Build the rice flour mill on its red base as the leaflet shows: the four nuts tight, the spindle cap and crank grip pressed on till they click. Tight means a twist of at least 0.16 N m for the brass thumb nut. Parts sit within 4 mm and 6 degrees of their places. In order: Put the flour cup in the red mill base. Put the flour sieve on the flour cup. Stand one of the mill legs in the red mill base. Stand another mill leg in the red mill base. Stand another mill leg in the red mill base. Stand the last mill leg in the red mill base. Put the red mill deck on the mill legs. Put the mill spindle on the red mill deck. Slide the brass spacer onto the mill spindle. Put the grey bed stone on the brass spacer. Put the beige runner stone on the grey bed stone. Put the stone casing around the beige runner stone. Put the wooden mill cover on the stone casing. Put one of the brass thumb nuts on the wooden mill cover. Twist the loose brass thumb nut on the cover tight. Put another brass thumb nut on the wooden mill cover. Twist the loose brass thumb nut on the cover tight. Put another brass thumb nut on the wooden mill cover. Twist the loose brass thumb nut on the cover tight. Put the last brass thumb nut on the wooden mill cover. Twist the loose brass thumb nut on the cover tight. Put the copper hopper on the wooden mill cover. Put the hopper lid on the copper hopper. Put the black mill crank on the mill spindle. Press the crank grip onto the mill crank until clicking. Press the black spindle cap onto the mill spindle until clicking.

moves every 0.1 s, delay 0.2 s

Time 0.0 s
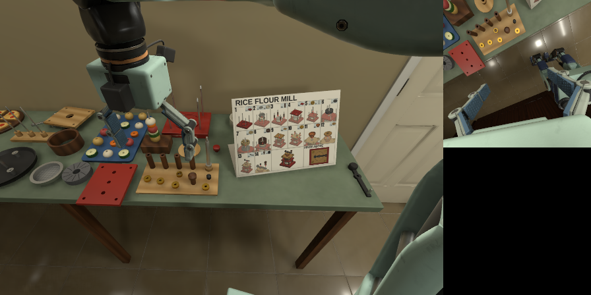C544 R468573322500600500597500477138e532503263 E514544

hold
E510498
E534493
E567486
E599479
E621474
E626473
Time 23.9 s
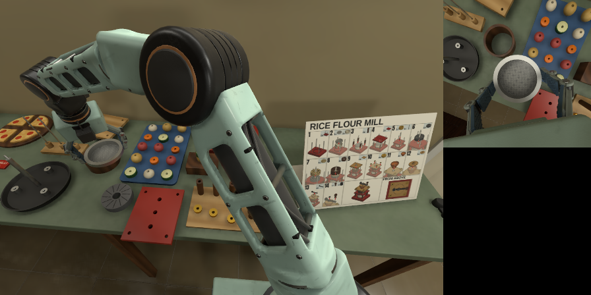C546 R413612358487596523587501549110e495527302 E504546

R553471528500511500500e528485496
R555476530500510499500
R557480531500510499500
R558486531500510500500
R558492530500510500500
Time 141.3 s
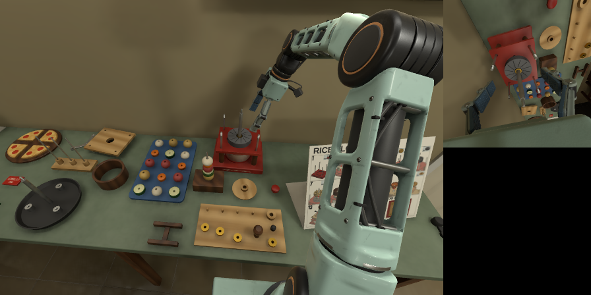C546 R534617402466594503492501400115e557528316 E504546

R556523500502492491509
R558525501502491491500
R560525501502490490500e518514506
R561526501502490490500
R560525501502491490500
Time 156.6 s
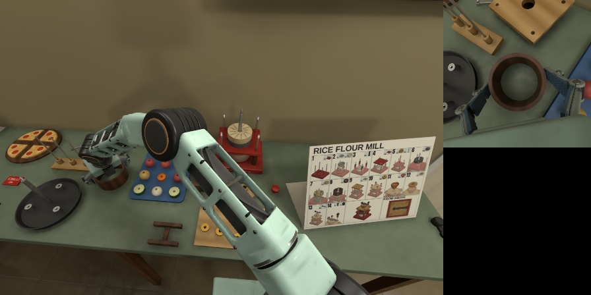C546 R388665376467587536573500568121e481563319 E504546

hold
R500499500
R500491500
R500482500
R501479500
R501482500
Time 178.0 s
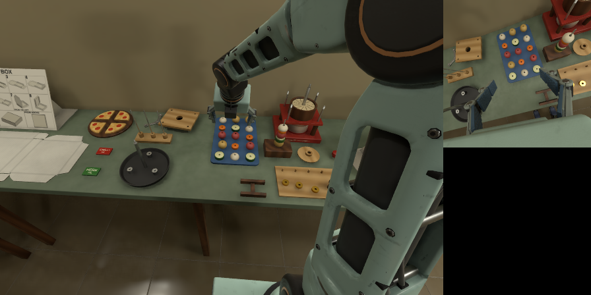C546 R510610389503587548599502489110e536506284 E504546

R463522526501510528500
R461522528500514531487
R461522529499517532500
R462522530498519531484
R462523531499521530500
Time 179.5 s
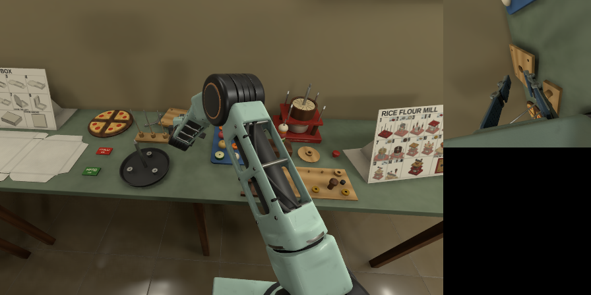C546 R456649436488542590500591458036e504555330 E504546

hold
hold
hold
R498508503501499500500
R498516505502499500500
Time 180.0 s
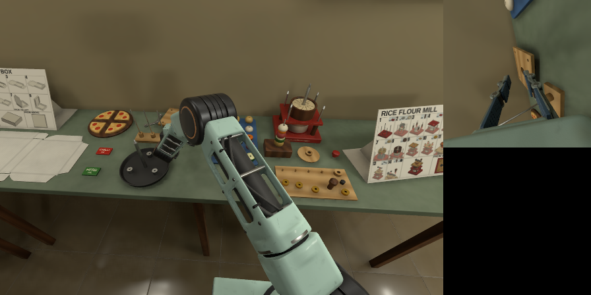C546 R453651435499534594500594466036e495562329 E504546

R499521507502500500500
R498521507502500500500
R498521507502500500500
R499520507502499501500
R499515508502499501500
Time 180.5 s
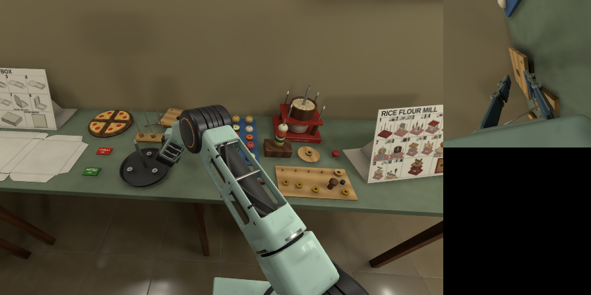C546 R452659438499532595501595468036e493572331 E504546

R500508510
R500504510
R500501510
R500501510
R500500510
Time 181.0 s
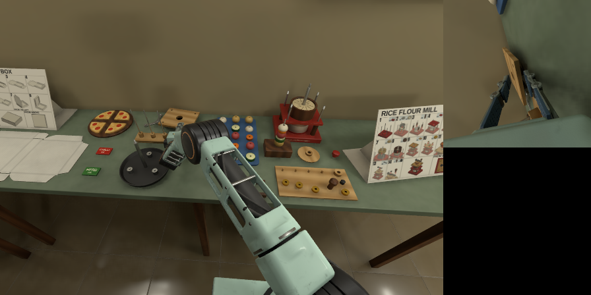C546 R452666443498529596500596471036e493581332 E504546

R500500509
R500501507
hold
R499499501501500500490
R499494501502500500500
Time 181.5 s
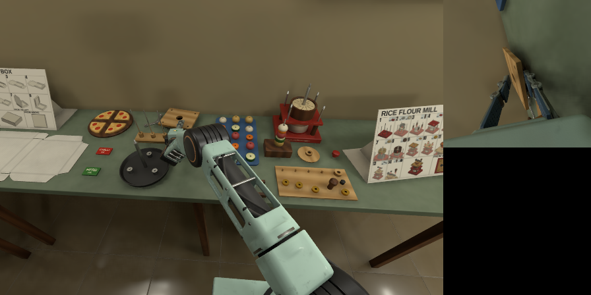C546 R452666448498529596500596471036e493585333 E504546

R499490501503500500483
R500487501503500500500
R500489500503500500500
R500494500
R500498500
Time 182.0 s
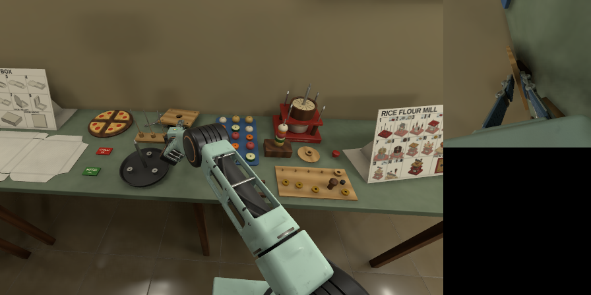C546 R451663449498526597500597474018e493584333 E504546

R500499500500500500482
hold
hold
hold
R500499500
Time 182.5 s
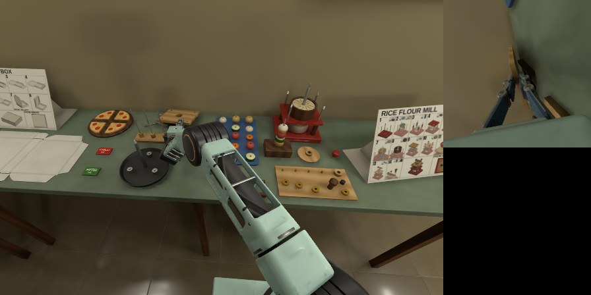C546 R451661449498524597500597476012e493583333 E504546

R500493499
R500486498
R500480497
R501479497
R501482498
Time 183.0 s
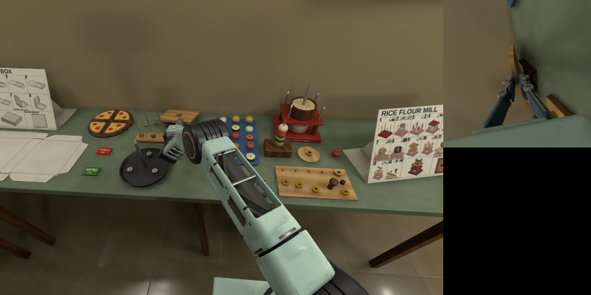C546 R451659448498525597500597475011e493580332 E504546

R500485498
R499492498
hold
R500500500502500500500
hold
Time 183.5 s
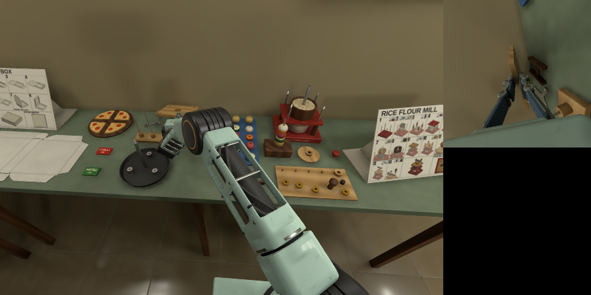C546 R451650447498525597500597475011e494572332 E504546

hold
R504490496
R510480493
R518468491
R526462491501500501500
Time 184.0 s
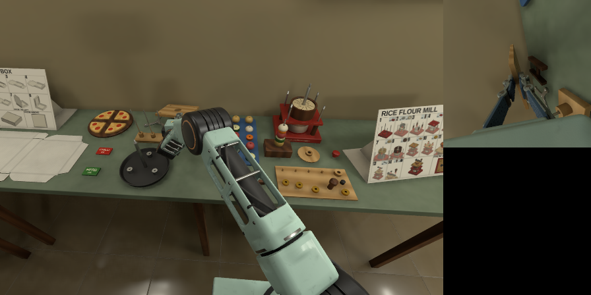C546 R452649446498524597500597476011e495571331 E504546

R535458494502500501500
R542458496503499500500
R545459497504499500500
R547459498504499501500
R548461498503499501500
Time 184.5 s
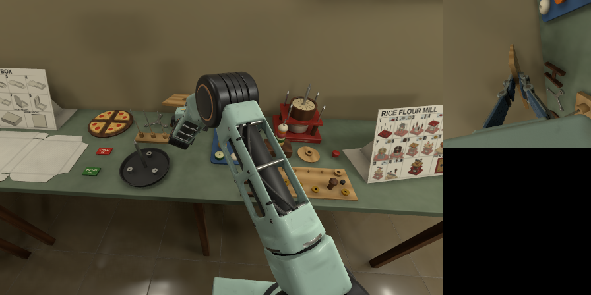C546 R467630441496522597501598478011e506549328 E504546

R549463497503499500500
R550465496504499500500
R551467496504499501500e527475484
R554470497503499501500
R555475497503499501500
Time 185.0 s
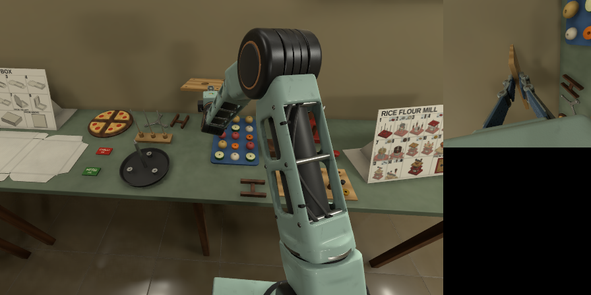C546 R494609439493517598501599483011e523531320 E504546

R556481496504499501500
R556485496504499500500
R558490496503499500500
R559496496503499501500
R560499496504499501500
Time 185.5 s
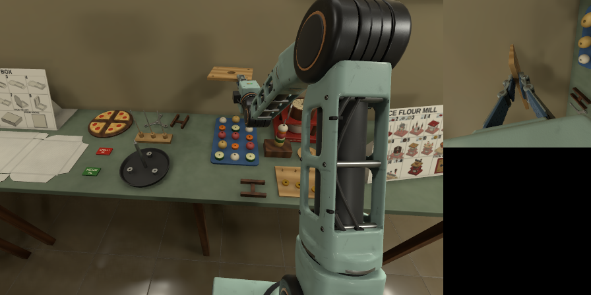C546 R524597437489511599501599489011e540522313 E504546

R560501495503499500500
R559502495503499500500
R559502495503499501500e527510502
R559503496503499501500e526512503
R559504496503499500500
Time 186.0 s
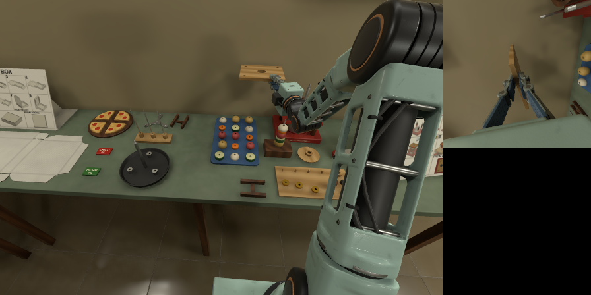C546 R557597434486507599501600493011e557524311 E504546

R560504495504500500500
R560505495504500501500
R554505495503499501500
R549504496
R537503497502500500500
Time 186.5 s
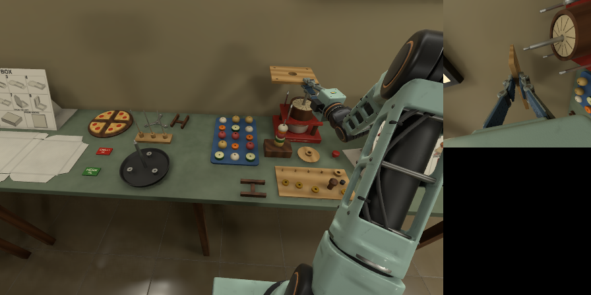C546 R590599432483501599500600499011e573532313 E504546

R523501498
R512501499
hold
hold
hold
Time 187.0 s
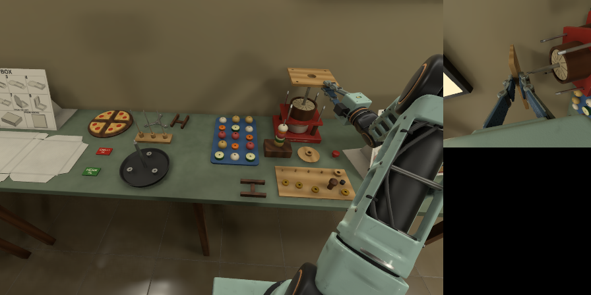C546 R608601430482499598500600501011e582539313 E504546

R502508499502499500500
R503518498503499500500
R503528499
R501532500
R499532500e505522511
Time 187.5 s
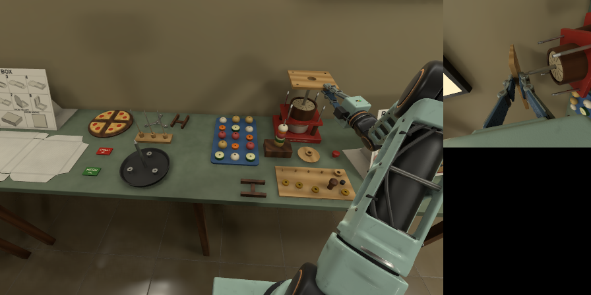C546 R609605430482498598500600502011e584543314 E504546

R500527500e503519510
R499520500
R500513499
R500506499
hold
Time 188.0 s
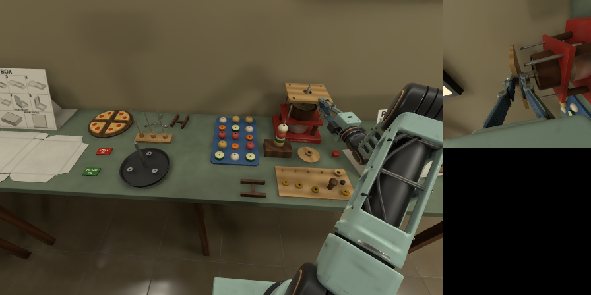C546 R609620430482497598500600503011e588554319 E504546

hold
hold
R500500500
R500501500
R500503500
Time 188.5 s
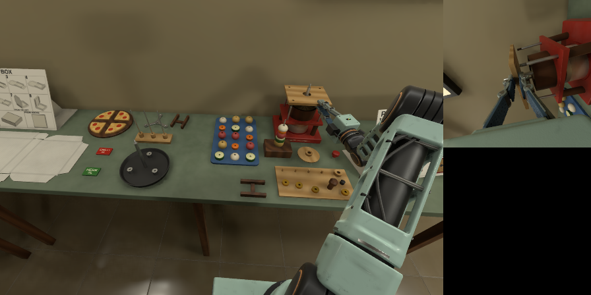C546 R609622430482497598500600503011e588555320 E504546

R500505500
R501507500
R501508499
R500508499500501500500
R499509500
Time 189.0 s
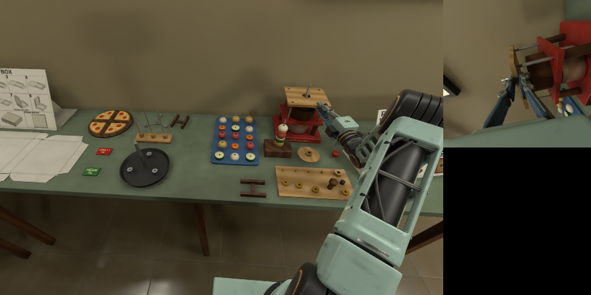C546 R609625430482497598500600503011e589557320 E504546

R499510500
R500510500
R501509500
R500506500
hold
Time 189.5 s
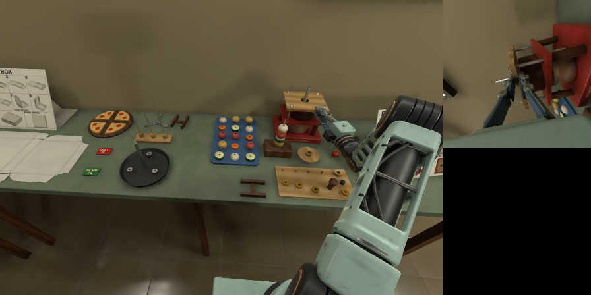C546 R609630430483498598500600502011e589560321 E504546

hold
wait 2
R500501499500500500514
R500501499500500500508
R500500500
hold
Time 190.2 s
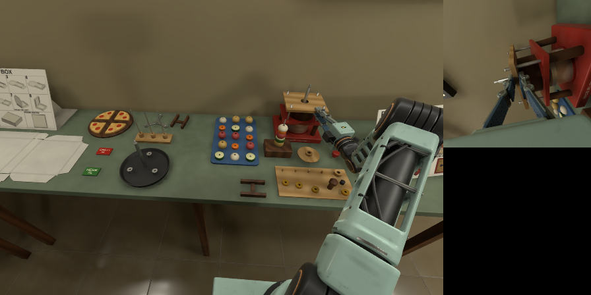C546 R609631430483498598501600503015e590562322 E504546

hold
hold
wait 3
R502501490
R504501480
R506500472499500499500
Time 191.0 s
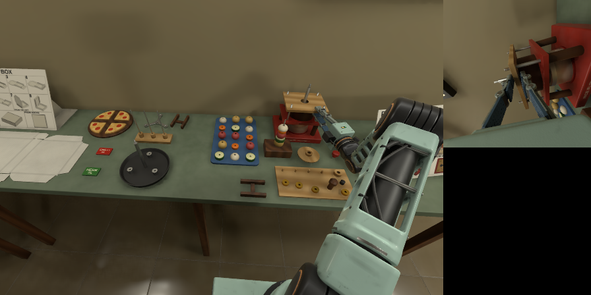C546 R609631429483497598500600503020e590562322 E504546

R507500470496501498500
R507499473490505495500
R507497477484509491511
R509497475477514488500
R512498469473519487500
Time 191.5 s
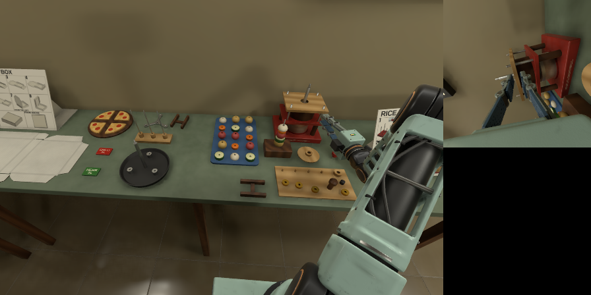C546 R612632415489509599506599491019e590552316 E504546

R513497461472523488500e442443481
R513498455472524488506e439454482
R512500448470522486500
R510502442468517487509
R506505439465511493500
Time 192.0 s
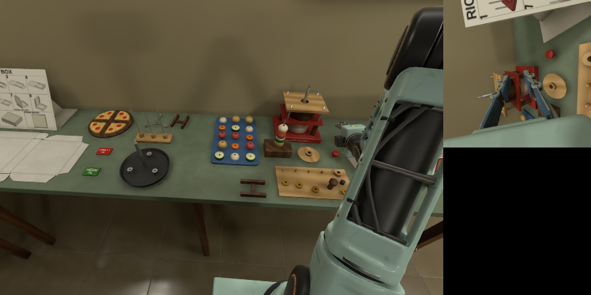C546 R619631394531553579514580442036e565523307 E504546

R502509440463505500500
R502514446464498505500e510491482
R503519455466492508500e528500489
R503525470471490511500e538510500
R505528482478490512500e540517510
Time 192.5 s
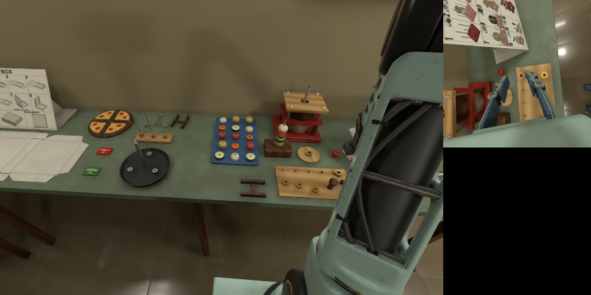C546 R621636363539587531512528405045e551513297 E504546

R505527489484492512500
R504521494490495509500
R502512498495497505500
R500503500
hold
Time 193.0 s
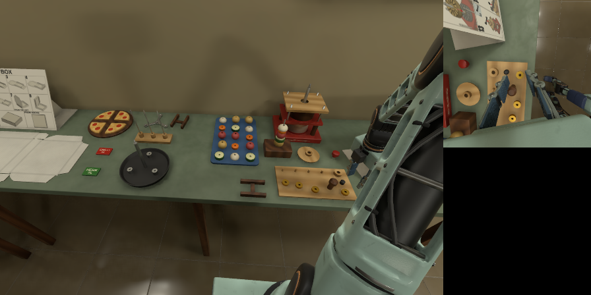C546 R623649355519598505524500403045e569520301 E504546

hold
hold
hold
R501500500
hold
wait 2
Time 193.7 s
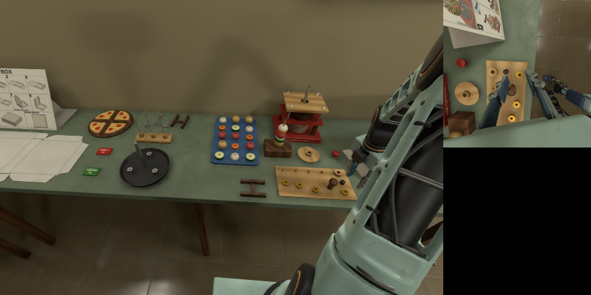C546 R623649355518598505525500403045e570521301 E504546

R499508499500503500500
R498517498500506501500
R497524497501507501500
R497528497501507501500
R498527498
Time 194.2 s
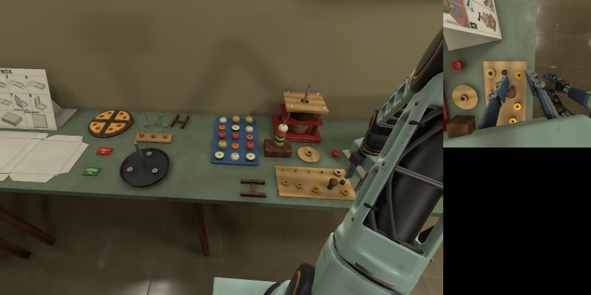C546 R623654355518598504519500402045e571523303 E504546

R499524500500501500500
R500519499
R500513500
R500507500
hold
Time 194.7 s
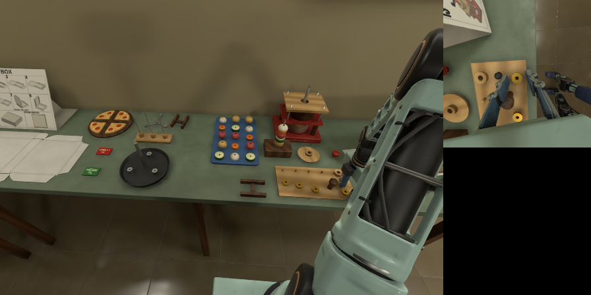C546 R622667354517598503514501401045e574530310 E504546

hold
R500500500500500500469
hold
R500500500
hold
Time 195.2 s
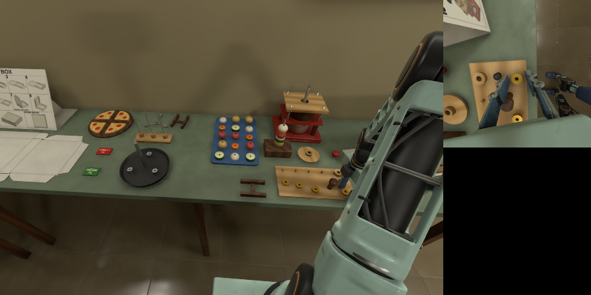C546 R622668354517598503514501401040e574531311 E504546

hold
hold
R500499500
R500491500
R500483500
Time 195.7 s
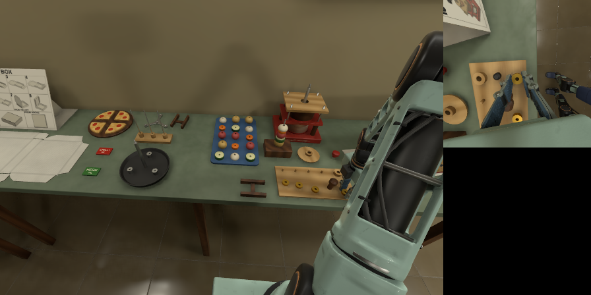C546 R622668354517598503514501401025e574531310 E504546

R500480500
R500482500
R500489501
R500496500
hold
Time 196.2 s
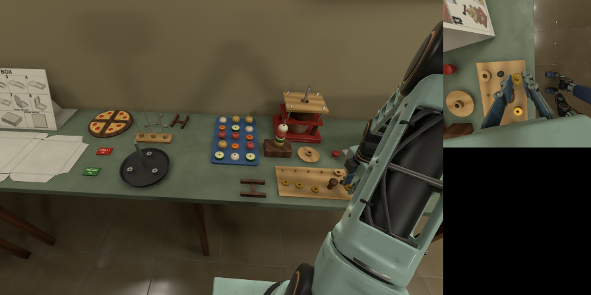C546 R622659354517598504514501401025e572526307 E504546

hold
R500491500
R499481501
R494477501500495500500
R488479502500489500500
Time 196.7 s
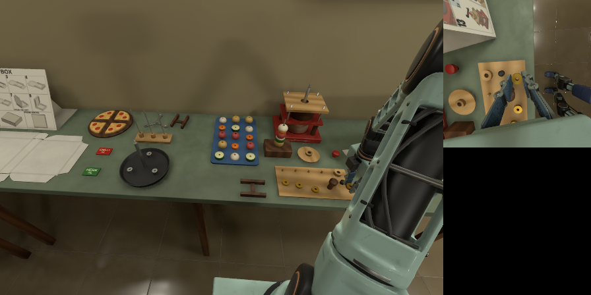C546 R622656354517598504514501401025e571525306 E504546

R479479503500481500500
R470478504499473501500
R462475506499467501500
R460473506500465501500
R458471506500463501500
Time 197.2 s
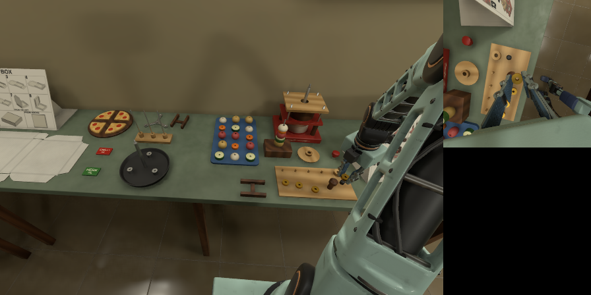C546 R611644356515598509547501412025e566517297 E504546

R458471506500463501500
R458472507500463501500
R458473507500463501500
R463475505500467501500
R468478505500471501500
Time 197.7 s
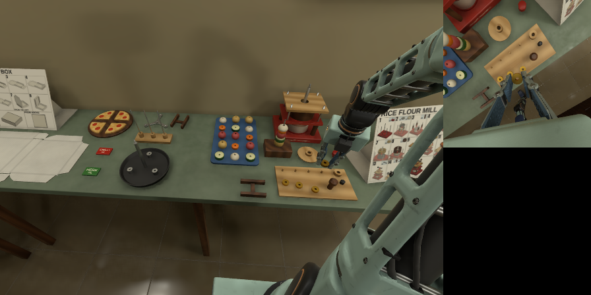C546 R588628359506598517593501463025e559508283 E504546

R476484504499478501500
R484489503499486501500
R492495501500493501500
hold
hold
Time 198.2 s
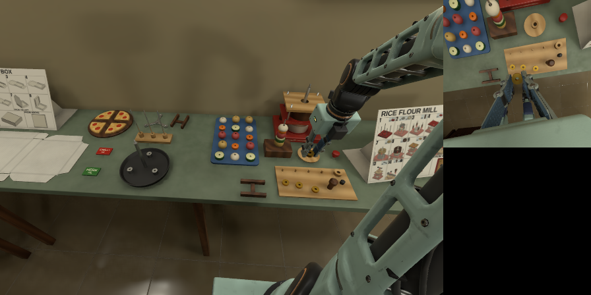C546 R574619361498599517600501505025e555505277 E504546

hold
B502499500
B506495500
B512490501
B518484501
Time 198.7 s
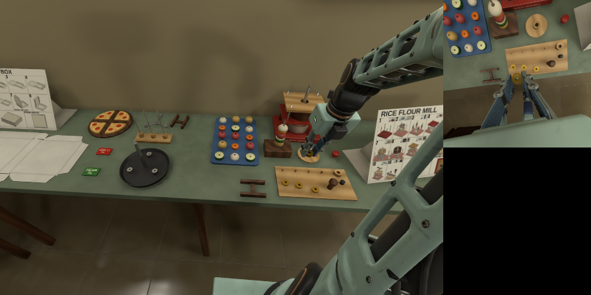C546 R574619361498598517600501506025e554505277 E504546

B524479501
B529475501
B533471501
B537469502
B540466502
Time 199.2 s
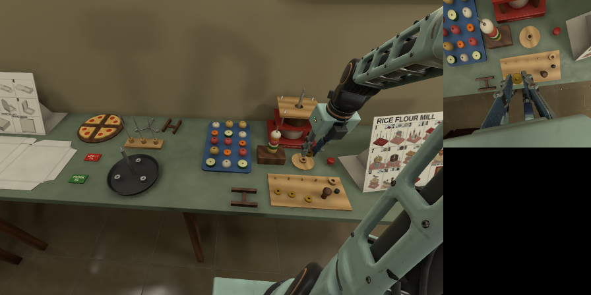C546 R574619361498598517600501505025e553505275 E504546

B541465502
B542464502
B541465502
B540466501
B538467501
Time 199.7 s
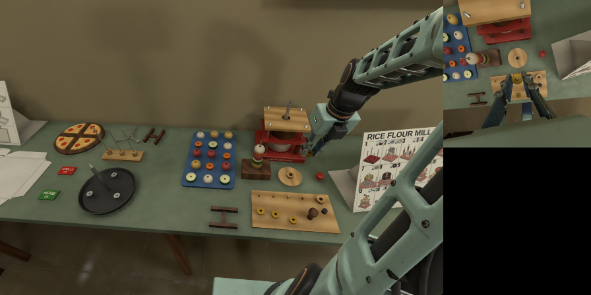C546 R574619361498598517600501505025e552505274 E504546

B535470502
B531474502
B527477501
B521481501
B516486501
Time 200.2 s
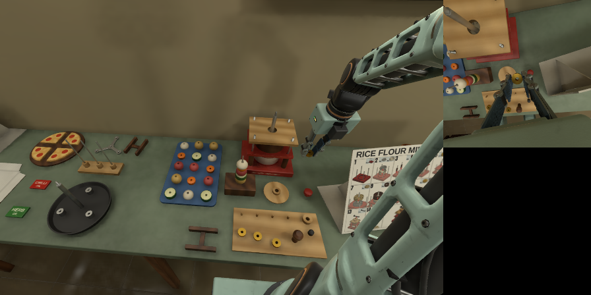C546 R574619361498598517600502505025e553505275 E504546

B510492500
hold
hold
hold
hold
